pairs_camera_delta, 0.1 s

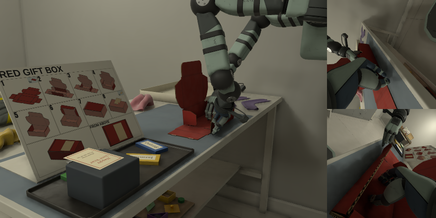R 226 37 1267, -1 97 23, -58 18 -79, 45, tips 13 9 104, 18 65 105, 4 67 105, -11 68 102. L 185 80 1063, -41 83 38, -45 18 -88, 1, tips 13 -30 104, 13 -49 106, 5 -37 62, -8 -34 55. Base. Camera 1123, 1 -97 -23

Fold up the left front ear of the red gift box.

R: position x=+3 y=+17 z=+5 rotation rx=+0.1 ry=+0.2 rz=-0.4 grip=-2 thumb thumb_x=-1 thumb_y=+9 thumb_z=+1 index index_x=-1 index_y=+11 index_z=+1 middle middle_x=+0 middle_y=+3 middle_z=+1 ring ring_x=+0 ring_y=+0 ring_z=+0 | L: position x=-2 y=+0 z=+1 rotation rx=-0.1 ry=+0.0 rz=-0.1 grip=+1 thumb thumb_x=+0 thumb_y=+0 thumb_z=+0 index index_x=+0 index_y=+0 index_z=+0 middle middle_x=+0 middle_y=+0 middle_z=+0 ring ring_x=+0 ring_y=+0 ring_z=+0 | base forward=+0 left=+0 turn_left=+0.0
